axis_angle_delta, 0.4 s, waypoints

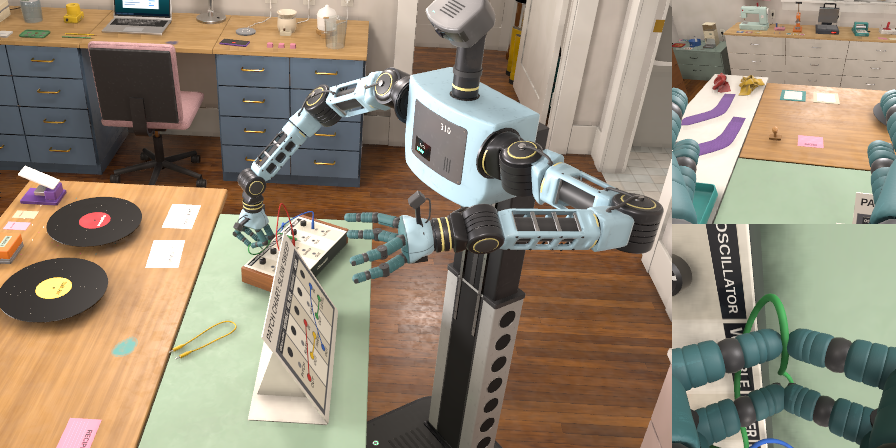R 367 -505 68, 0 1 -100, 52 -85 -1, 1, tips 19 -8 110, 19 9 110, -19 5 109, -19 -5 110. L 544 329 631, 88 -45 -15, -45 -89 0, 112, tips 19 66 131, 19 -66 131, -19 -66 131, -19 66 131. Base. Camera 1134 1234 1374, -43 -72 -54, -86 50 2

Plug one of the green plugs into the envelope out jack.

right position: 8.2 -0.3 3.9; rotation: -1.00 0.02 0.01 0.6; gripper: 0.0; thumb: 0.0 0.7 -0.5; index: 0.0 -1.0 -0.7; middle: 0.0 -0.9 -0.7; ring: 0.0 0.8 -0.7
left position: 0.0 0.0 0.0; rotation: -0.98 0.17 -0.11 0.1
base: 0.0 0.0 0.0
